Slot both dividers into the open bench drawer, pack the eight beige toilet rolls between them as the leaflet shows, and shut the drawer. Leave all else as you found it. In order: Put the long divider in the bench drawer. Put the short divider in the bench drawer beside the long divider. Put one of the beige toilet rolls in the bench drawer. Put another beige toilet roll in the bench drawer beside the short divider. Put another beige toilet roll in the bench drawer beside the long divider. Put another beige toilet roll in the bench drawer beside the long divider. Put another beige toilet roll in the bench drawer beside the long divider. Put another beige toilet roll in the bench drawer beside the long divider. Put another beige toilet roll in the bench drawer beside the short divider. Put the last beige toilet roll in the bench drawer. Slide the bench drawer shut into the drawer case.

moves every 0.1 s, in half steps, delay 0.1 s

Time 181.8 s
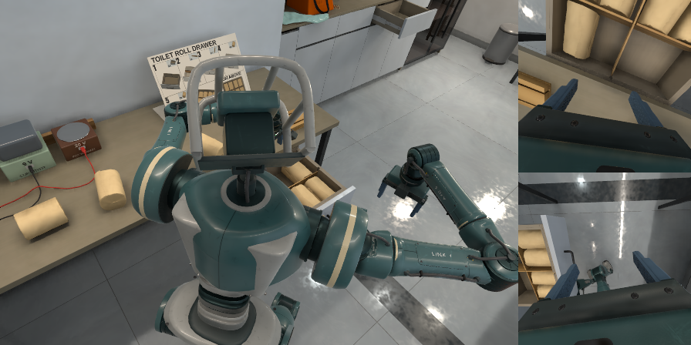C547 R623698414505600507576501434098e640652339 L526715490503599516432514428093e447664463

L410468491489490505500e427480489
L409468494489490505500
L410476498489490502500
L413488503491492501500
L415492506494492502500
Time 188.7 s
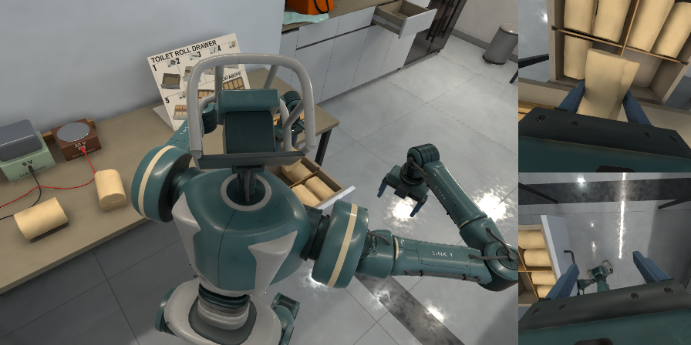C547 R623698414505600507576501434098e640652338 L545715486498600501422500438065e472662461

L511540498
L503536501
L501526502
L500516500
L498506501
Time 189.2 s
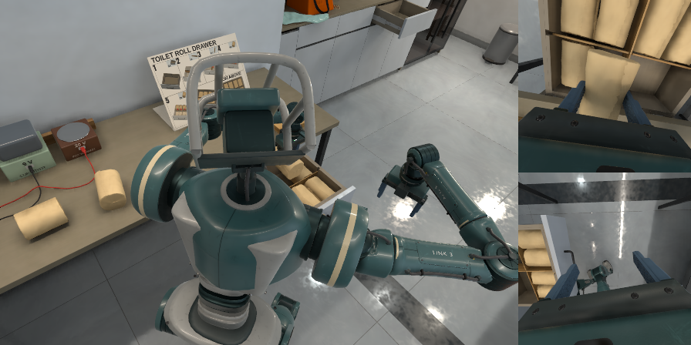C547 R623698414505600507576501434098e640652338 L548725486499600501422500438065e475667460

L498502501
hold
hold
hold
hold
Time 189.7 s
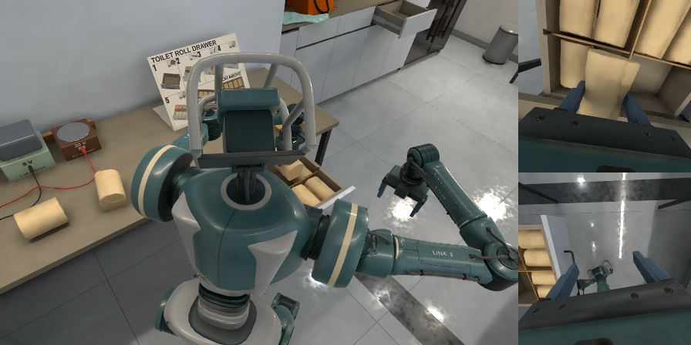C547 R623698414505600507576501434098e640652338 L548726486499600501422500438065e475668460

hold
L500504500
L500512500
L500522500
L500528500
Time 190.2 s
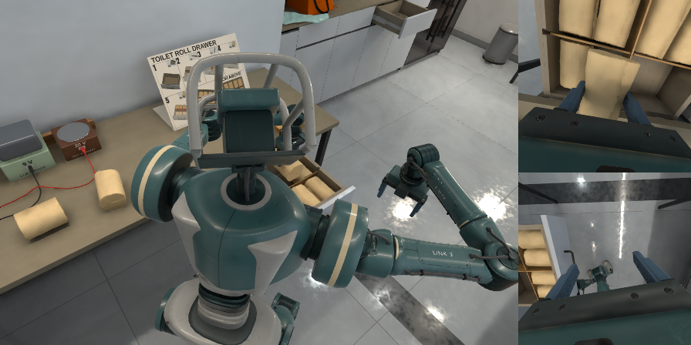C547 R623698414505600507576501434098e640652338 L548727486499600501422500438065e475669460

L500532500
L500532500
L500534500
L500534500
L502534499
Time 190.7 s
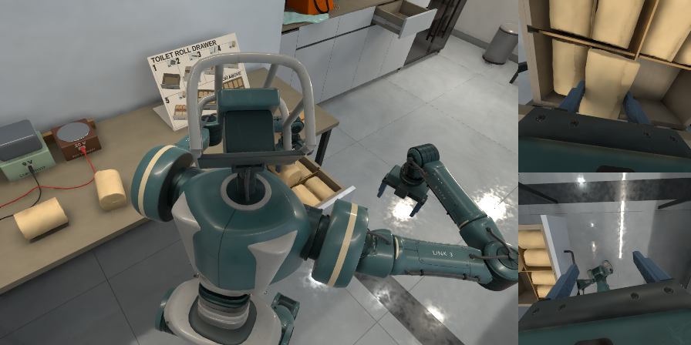C547 R623698414505600507576501434098e640652338 L548737486499600501422500438065e476674458

L502536499
L501534502
L500530500
L500524500e503506498
L500520500
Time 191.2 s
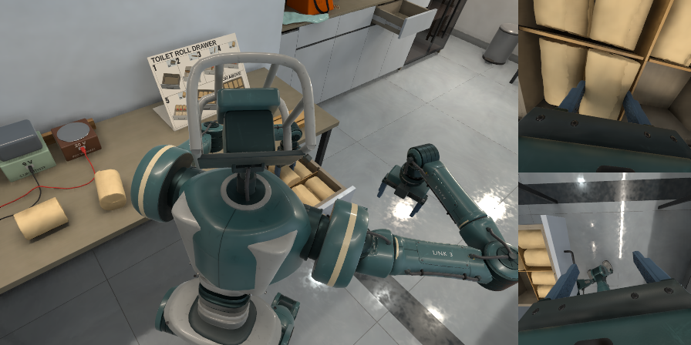C547 R623698414505600507576501434098e640652338 L548745486499600501422500438065e478678456

L500518500
L500518500
L500514500
L500510500500500500510
hold
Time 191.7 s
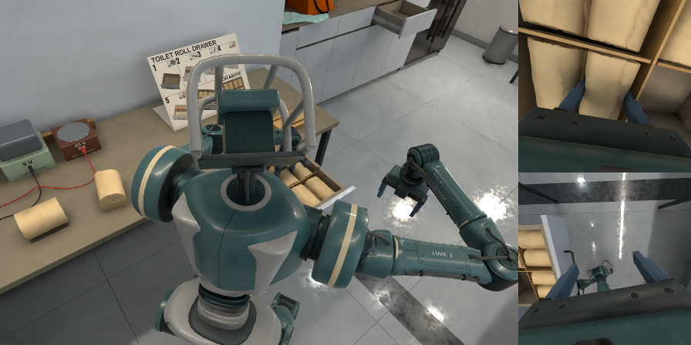C547 R623698414505600507576501434098e640652338 L548751486499600501422500438067e479680455

hold
hold
hold
hold
hold
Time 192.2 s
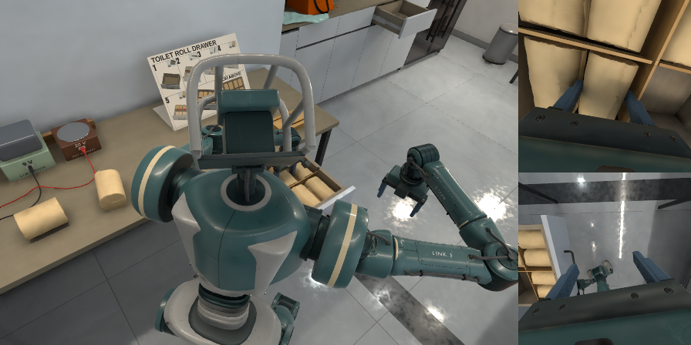C547 R623698414505600507576501434098e640652338 L548751486499600501422500438075e479680455

hold
hold
L501494502
L501486502
L503478501
L501470502500500500505
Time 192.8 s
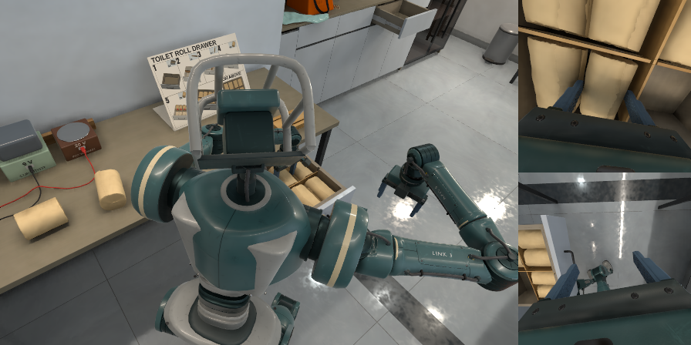C547 R623698414505600507576501434098e640652338 L548749486499600501422500438075e479679456

L500464500
L500458500500500500506
L494444502
L483432500498500501505e475464517
L455432497499502503500
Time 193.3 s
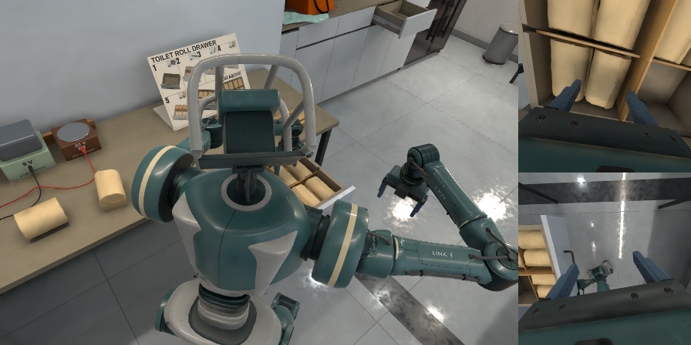C547 R623698414505600507575501434098e640652338 L549736487500600502422501438084e476674458

L423438494498502504507
L392438493497504509500
L495494496502500499503 B500500500
hold
L487502487493504512497
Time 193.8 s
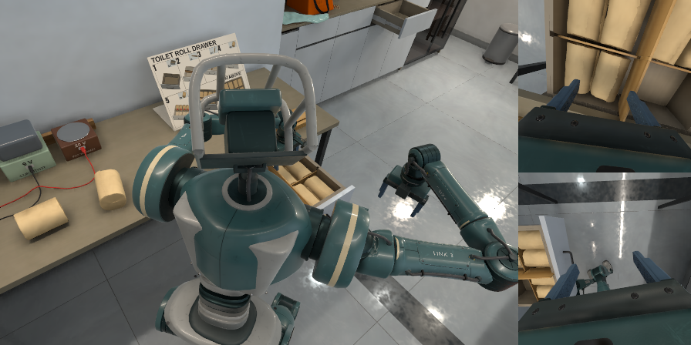C547 R624698413505600507575501434098e640652338 L547729486511599507423513437080e467671461

hold
L491500494496502508500
L487500492494502506497
L491500494
hold
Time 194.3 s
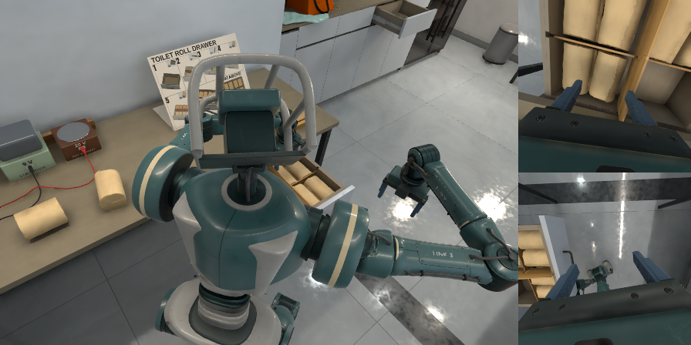C547 R624698413505600507575501434098e640652338 L547730486508600505422509438075e468671461

L496500498
L496502498
L499502498
L499502498499500503520
L500502500499500503500
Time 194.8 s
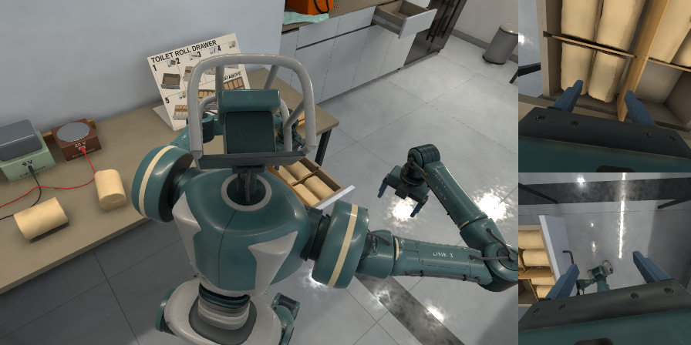C547 R624698413505600507575501434098e640652338 L548730486508600504422509438081e469671461

hold
L494502494496500508500
L494502494494500509500
L495498496494500509500
L496492498496500508500
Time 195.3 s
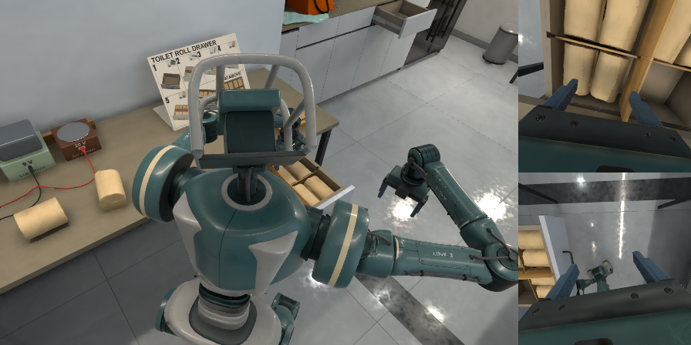C547 R624698413505600507575501434098e640652338 L549730487505600503422506438093e473671460

L496486498498500511500
L495480496497500514500
L496482498496500512500
L500492500497500507500
hold
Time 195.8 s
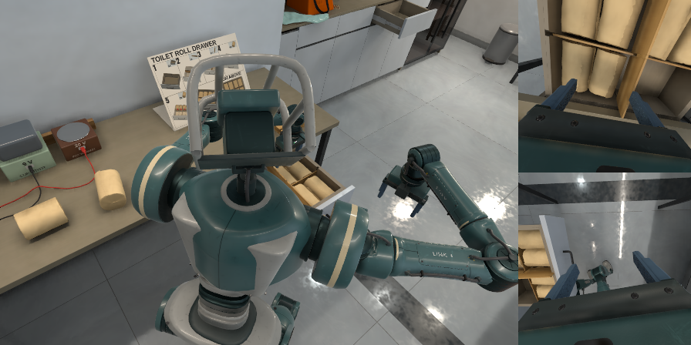C547 R623698413505600507575501434098e640652338 L549727487498600501422499438096e477668459

L500500500
hold
hold
L496500498500500500493
L491498497500500500477
L483498497
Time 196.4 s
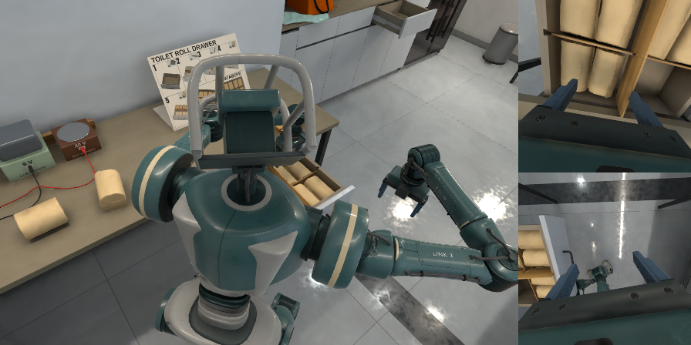C547 R624698413505600507575501434098e640652338 L548727487497600501422499438089e477668460

L481496496500500500472
L479496495
L479498495499500498475
L479500495
L479500495500498500478
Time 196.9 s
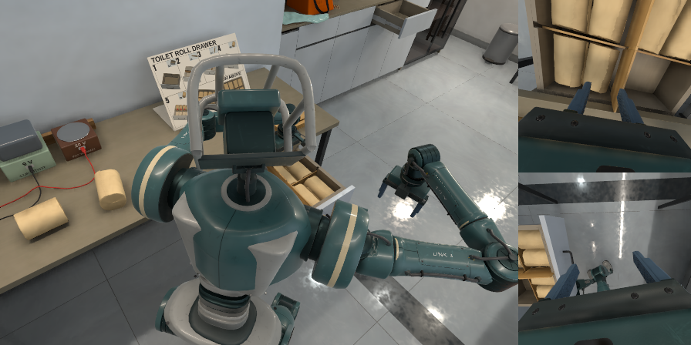C547 R623698413505600507575501434098e640652338 L542726486498600501422499438041e469669461

L479500495
L478502496500500500480e475494505
L478502496
R500500500 L478502496500500500482
L481502496
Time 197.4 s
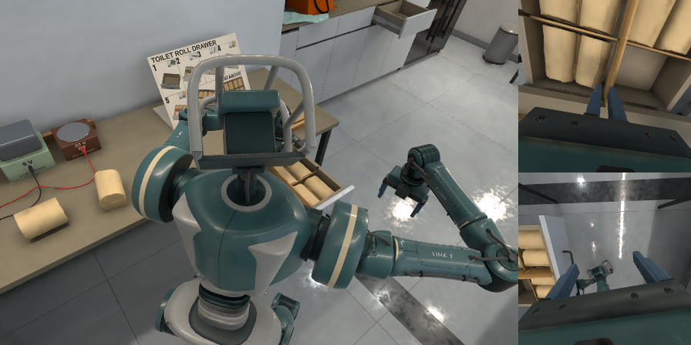C547 R624698413505600507575501434098e640652338 L537727485498600501422500437009e464668462

L483504497
L490506499
L496508501
L500510500
L500510500
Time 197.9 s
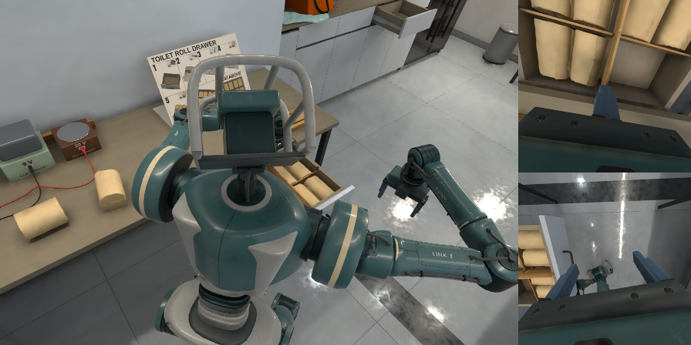C547 R624698413505600507575501434098e640652338 L534728484498600501422500437000e460669462

L500510500
L500508500
L500508500
L499510498
L500510500
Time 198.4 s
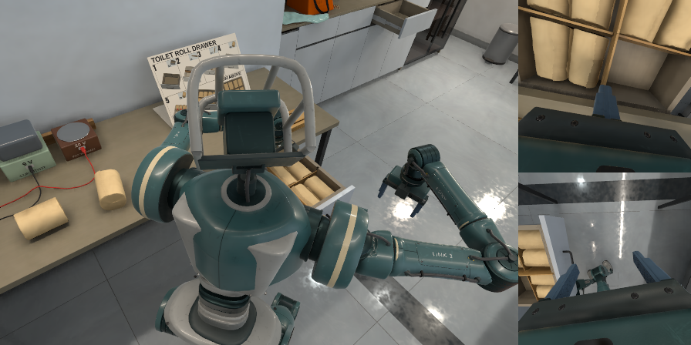C547 R624698413505600507575501434098e640652338 L534731484498600501422499437000e460671462

L500508500
L502508499
L502510499
L500508500
L500504500
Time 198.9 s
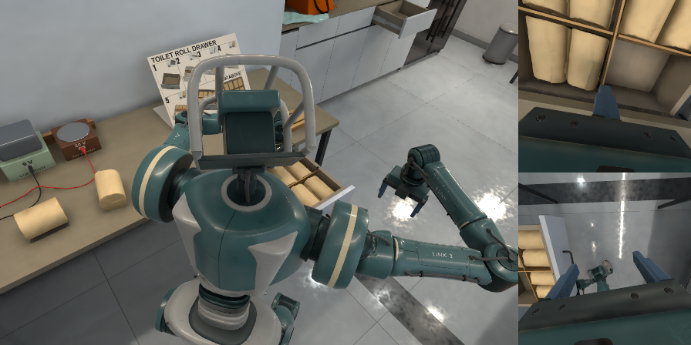C547 R624698413505600507575501434098e640652338 L534733484498600501422499437000e460672462

hold
hold
L494490499500500500514
L488478493500500500515
L482462491
L474454486500500500516
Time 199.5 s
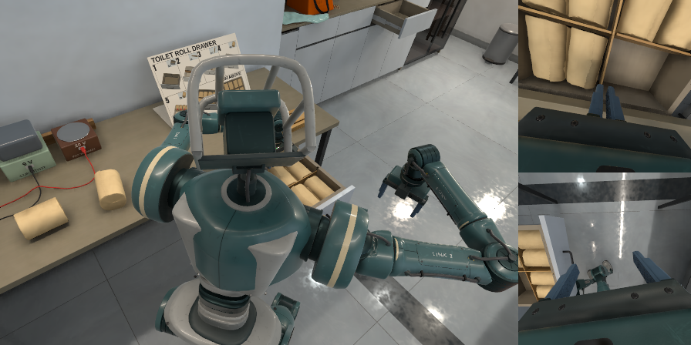C547 R624698413505600507575501434098e640652338 L533731483498600501422500438012e459671462

L459452486
L443456487500502500518
L425462488e423476496
L412466487498504501519
L406466489498504501500
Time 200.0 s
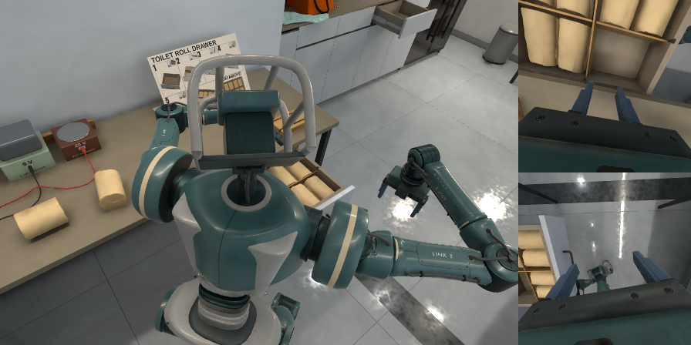C547 R624698413505600507575501434098e640653338 L519719480499600502421500438042e444666462

L404466490499504498519
L405468487499504498500
L403470485498504501511
L403480481498504501500
L404488475500504500506e415482446
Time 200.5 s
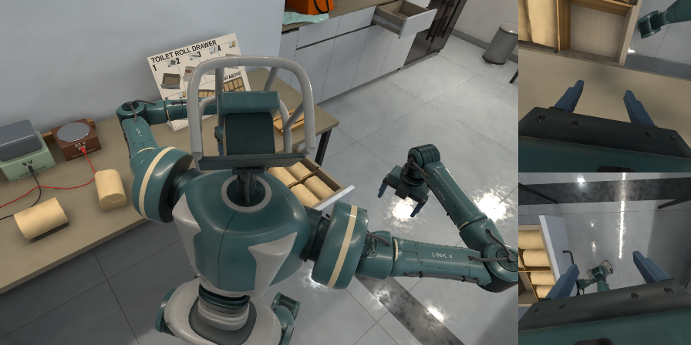C547 R623698413505600507575501434098e640653338 L493710476500600502419501441075e418661454

Re500496500 L404494473498506501500
L404496473498506501505
L402498472
L403498474500504500505
L403494474501504502500
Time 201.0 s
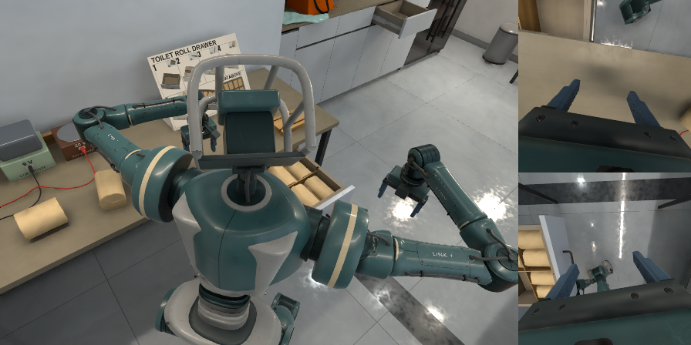C547 R623698413505600507575501434098e640652338 L464708468500600502416501445090e392656431

L402494472499504503505
L403496474498504501500
L404498473498504501500
L408498463500504500500
L412498455500504500500
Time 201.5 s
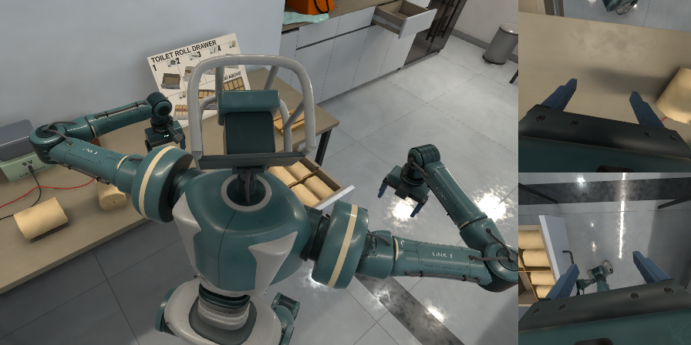C547 R624698413505600507575501434098e640652338 L439707461499600502414500449096e381652410

L414498452
L418498449498504501505
L419498448e502488400
Re500500500 L421500447500502500497
L421500447500504500500e513492409
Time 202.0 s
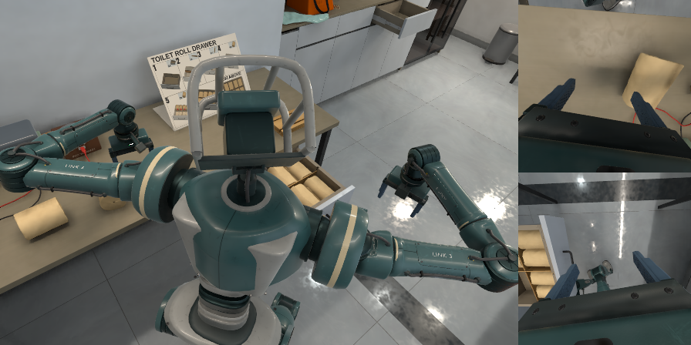C547 R624699413505600507575501434098e640653338 L414707446500600502412501452101e379646375

L424504452
L442520460498502501507
L462530472
L477536484
L487540492e501508494
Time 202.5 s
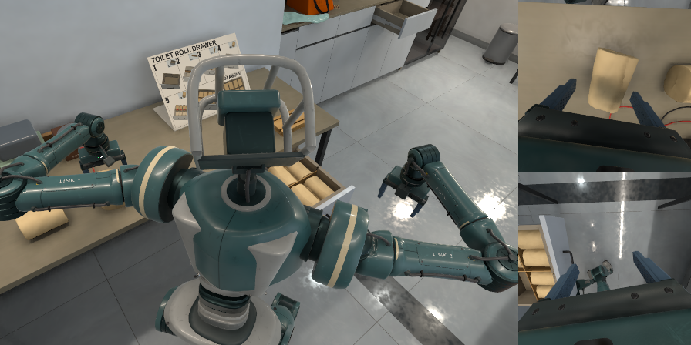C547 R624698413505600507575501434098e640652338 L398711436500600501411501454098e382645362

L495538496
L498534501
L500526500501500502503
L499518498
L500508500500500500497
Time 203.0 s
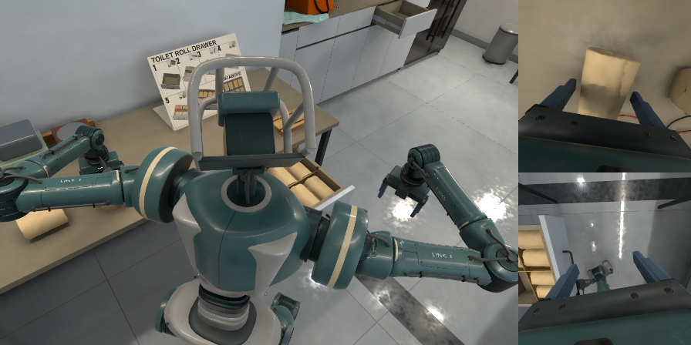C547 R624698413505600507575501434098e640653338 L397720435499600501411500454099e382646363

hold
hold
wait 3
L502498499500500500497
L502498499500500500508
L502500499500500500497
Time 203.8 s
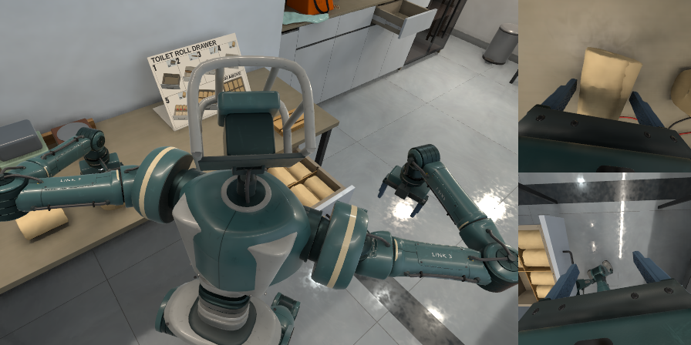C547 R623698413505600507575501434098e640653338 L397721435499600501411500454093e382646363

hold
L500500500500500500497
hold
L500500500500500500497
hold
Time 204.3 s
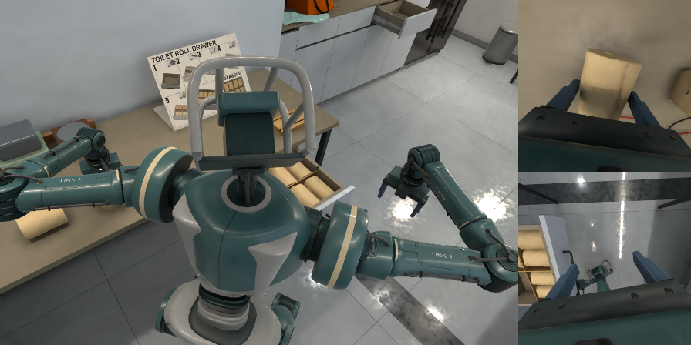C547 R624698413505600507575501434098e640653338 L397721435499600502411500454087e382646363

L500500500500500500497
hold
L500500500500500500497
hold
L500500500500500500497
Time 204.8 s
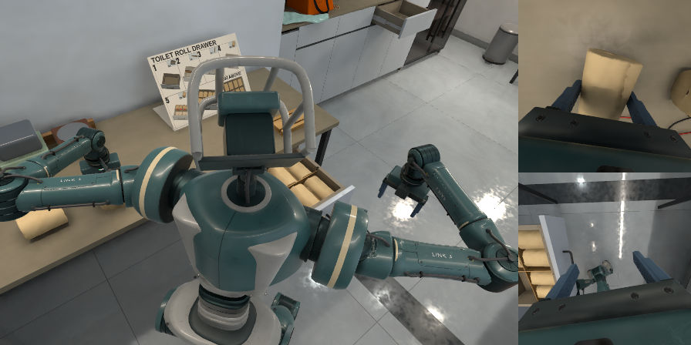C547 R624698413505600507575501434098e640653338 L397721435499600501411500454078e382646363

hold
L500500500500500500497
hold
L500500500500500500497
hold
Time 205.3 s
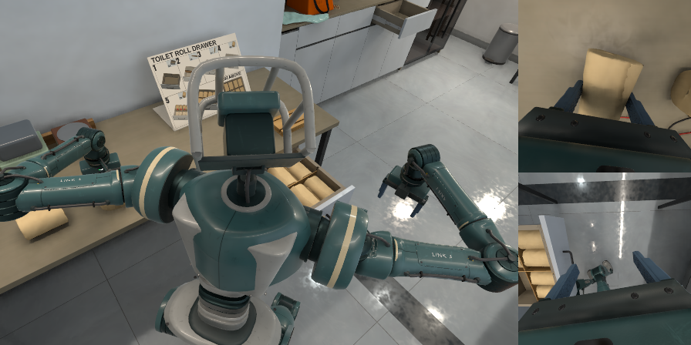C547 R624698413505600507575501434098e640653338 L397721435499600501411500454073e382646363

L500500500500500500497
hold
hold
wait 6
L500494500
L499488498
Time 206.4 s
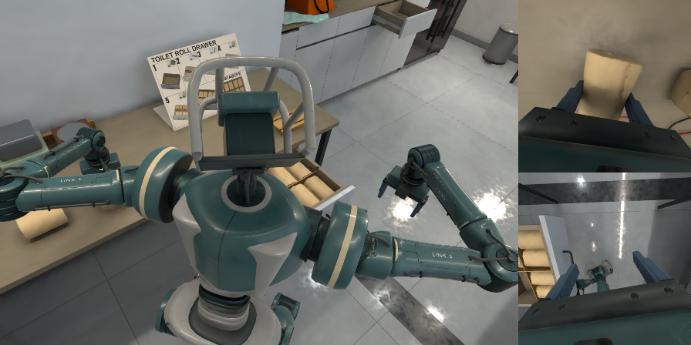C547 R624698413505600507575501434098e640653338 L397721435499600502411500454069e382646363

L500480500500500500497
L504474502500498500496
L517470510
L531472520499498503500
L542474530498498504500e487508542
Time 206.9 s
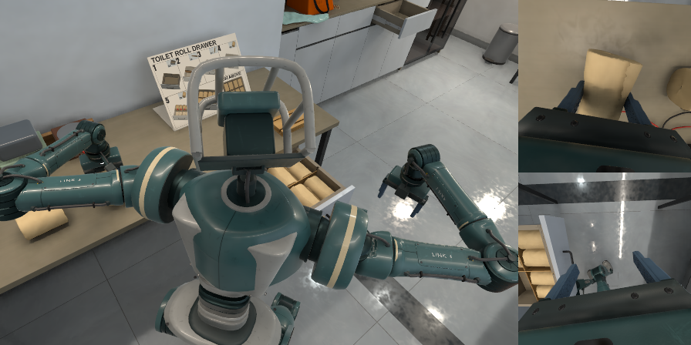C547 R623698413505600507575501434098e640653338 L400714437498600502412499453067e381645365

L550474534498496504500
L558476536
L562482535499496503500
L571490534498496504500
L579496536498496504500
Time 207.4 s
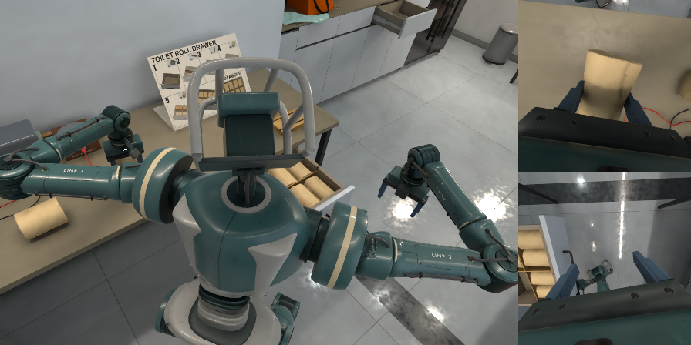C547 R623698413505600507575501434098e640653338 L415708446495600500414496450067e379646378

L582498536497496502500
L584500535497496502500
L583500533498496504500
L583500533498496504500
L581500535498496504500e538520607
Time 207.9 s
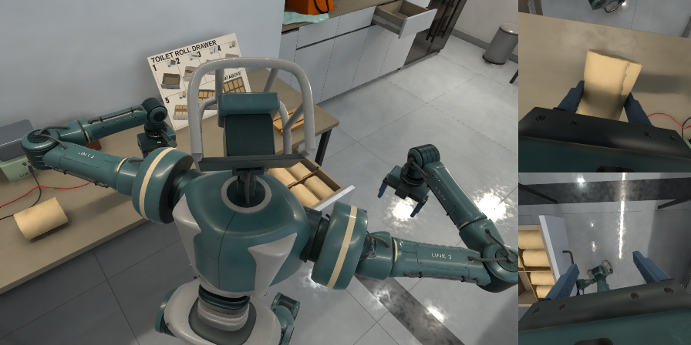C547 R623698413505600507575501434098e640653338 L438708455492600497416491447067e380652407

L583502533498496504500
L586502524498496504500
L587502514498496504500
L589502507498496504500
L589502500496498505500
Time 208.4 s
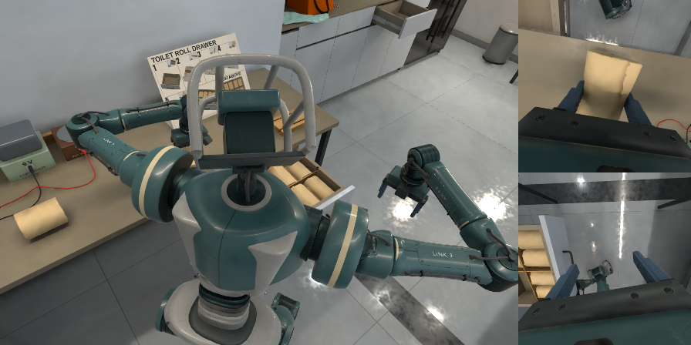C547 R623698413505600507575501434098e640652338 L461709462487599494419486444067e394659434

L590502497496498505500
L593504498498496504500
L591502499498496504500e582484558
L589502500497496502500
L591502499497496502500e587486543
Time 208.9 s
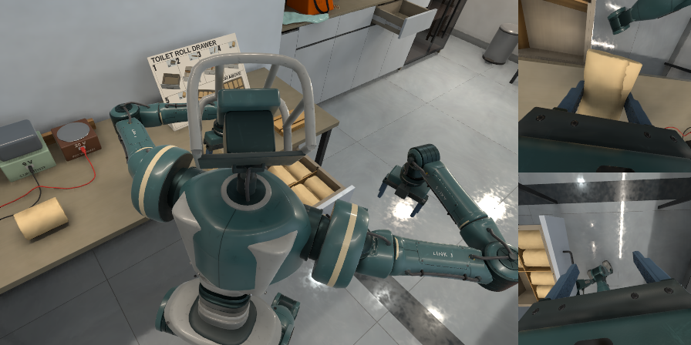C547 R623698413505600507575501434098e640652338 L486710462483598490421481442067e417662453

Re500506500 L589506496498496504500e591486538
L587504497498496504500
L580510497
L560522500498498501500
L540536499
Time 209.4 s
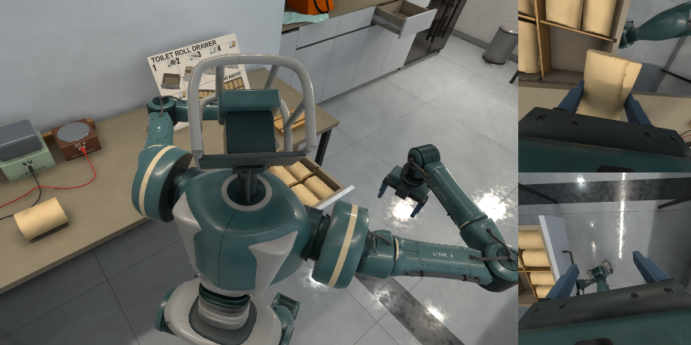C547 R624698413505600507575501434098e640652338 L510713461480597487424476440067e441660462

L526542499
L519542499
L510540501
L501534502
L499526503
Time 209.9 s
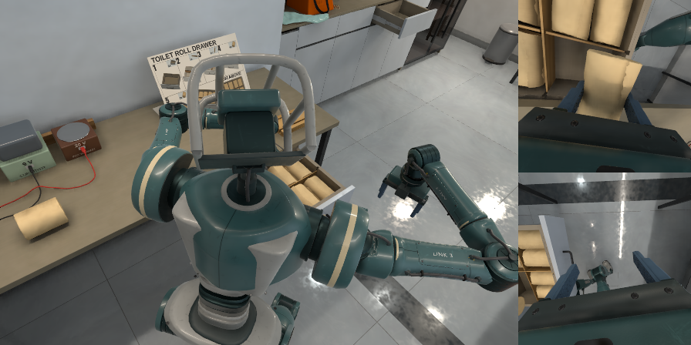C547 R624698413505600507575501434098e640652338 L515725461480597487424476439067e449667463

L499516503e500500500
L500508500
hold
hold
hold
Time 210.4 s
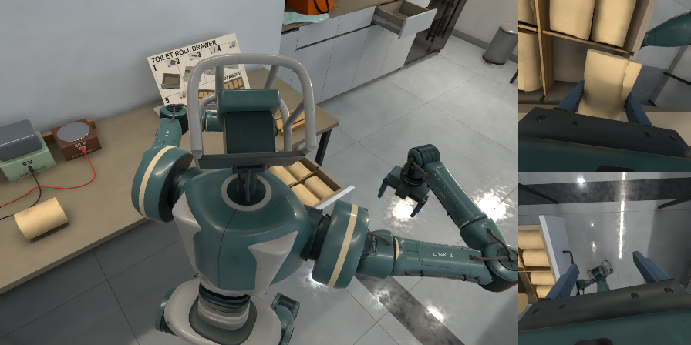C547 R624698413505600507575501434098e640652338 L515727461480597487424476439067e449667463

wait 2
L500504500
L500512500
L500522500
L497528499
L499534498
L499536498
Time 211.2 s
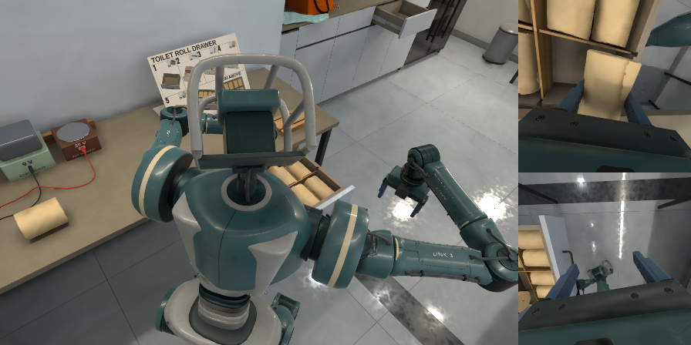C547 R624698413505600507575501434098e640652338 L515733461480597487424476439067e449670462

L499536498
L497538499
L498540501
L500542500
L500538500
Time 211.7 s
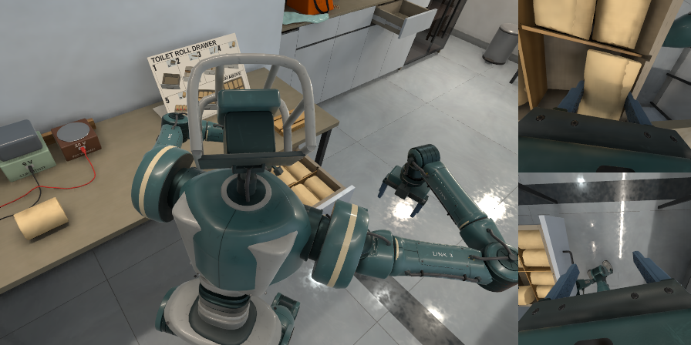C547 R623698413505600507575501434098e640652338 L514743461480597487424476439067e450676461

L499534498
L499526498
L498522497
L499518498
L499518498e503502501
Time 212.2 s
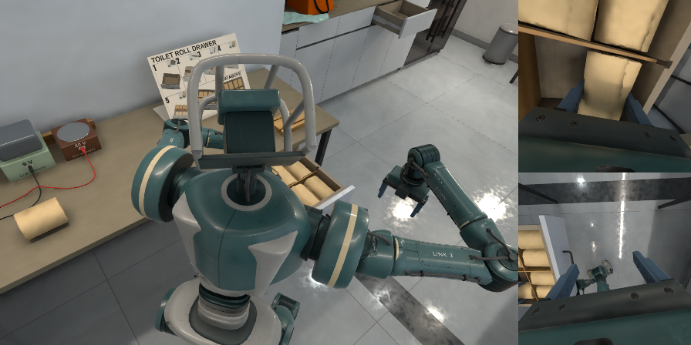C547 R624698413505600507575501434098e640652338 L514751461480597487424476439067e450679460

L499514498
L498510501500500500510
L500504500
hold
hold
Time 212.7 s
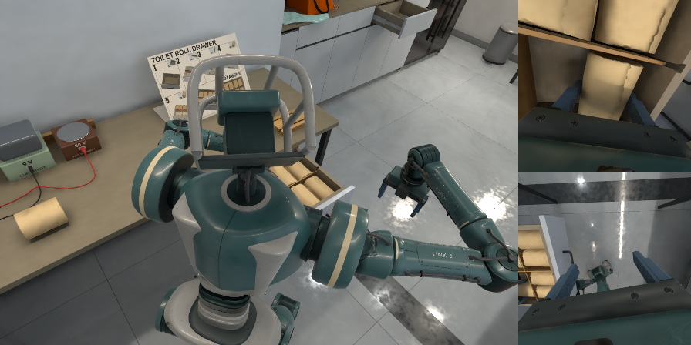C547 R624698413505600507575501434098e640652338 L514755461480597487424476440077e450680459

hold
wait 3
L501494502500500500504
L501486502
L504476502
L506468506500500500505
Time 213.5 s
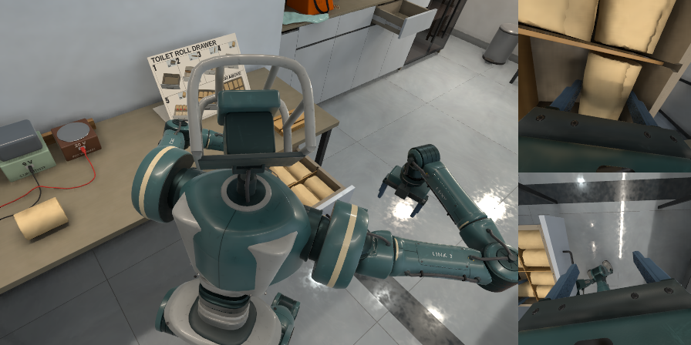C547 R624698413505600507575501434098e640652338 L514753461480597487424476440081e450679460

L507456507
L509446506500500500503
L505432504
L497424499
L482426498500496500500e476460507
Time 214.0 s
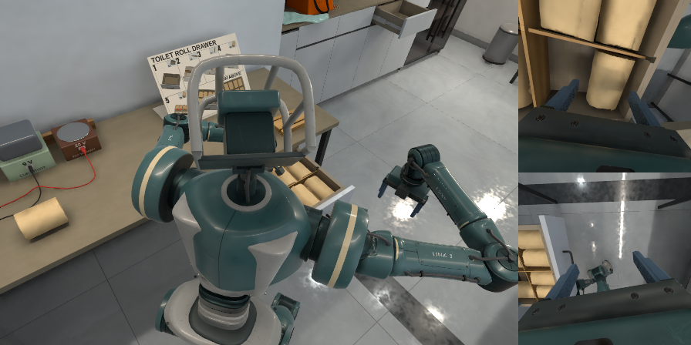C547 R624698413505600507575501434098e640652338 L516737462480597487424476439089e449672462

L462438497502492499503
L432454495503486498500
L409466494505480497500
L401472492505480497500
L401472492505480497500
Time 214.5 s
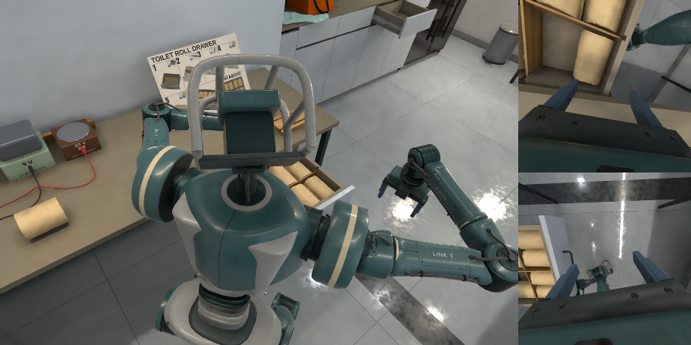C547 R623698413505600507575501434098e640652338 L499723461484598488432480430092e427664458

L401472492505480497500
L401470492505478497504
L399470493505478497500
L401472492505480497505
L399472493505480497500
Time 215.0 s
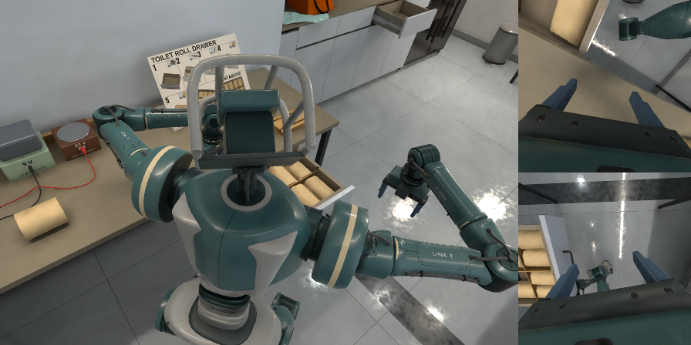C547 R623698413505600507575501434098e640652338 L474716460490599491445487418096e404660444

L406472496503482498500
L442484496502488499500
L482494498
Le501512502
Re500500500
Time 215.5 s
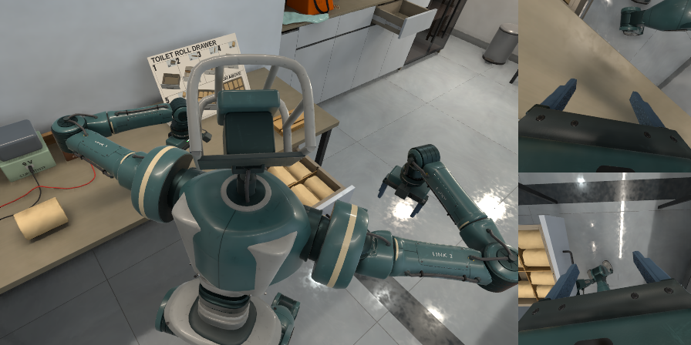C547 R623698413505600507575501434098e640652338 L455710458494600493456491411097e389655427

Le503518501
Re500494500
L500502500e502526499
Re500490500
Le503528498
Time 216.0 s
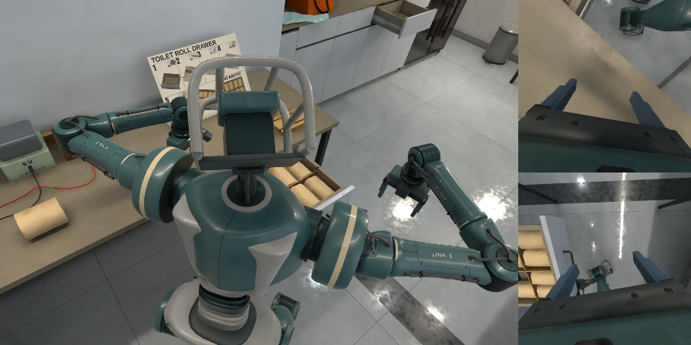C547 R623699413505600507575501434098e640653338 L455711458493599492456490411097e389659427

Le504534499
Le503538498
Le504528499
Le506530498
Le509536499
